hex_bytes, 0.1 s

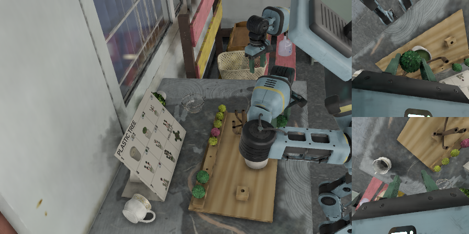R 245 893 1368, 0 100 0, -80 0 -60, 56. L 267 914 1009, 1 100 1, -87 1 -49, 50. Base. Camera 1164, -9 63 77, 99 14 0

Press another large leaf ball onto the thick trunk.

8008008008008008007D3800801840800800800A4F800800800
